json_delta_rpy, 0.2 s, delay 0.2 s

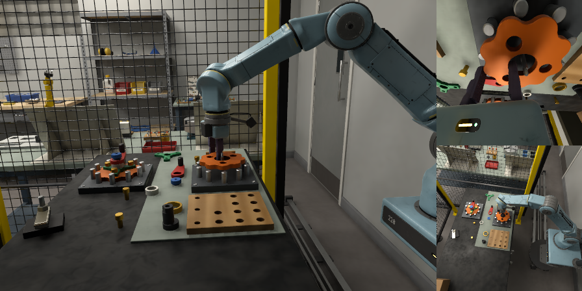R 643 -127 62, -1 0 -100, -35 94 0, 41. Base. Camera 685 692 318, -5 -96 -27, -100 6 -3

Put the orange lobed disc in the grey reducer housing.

{"arm": {"position": {"x": 0.0, "y": -0.1, "z": -1.3}, "rotation": {"roll": 0.0, "pitch": -0.5, "yaw": 0.0}, "grip": 0.02}}
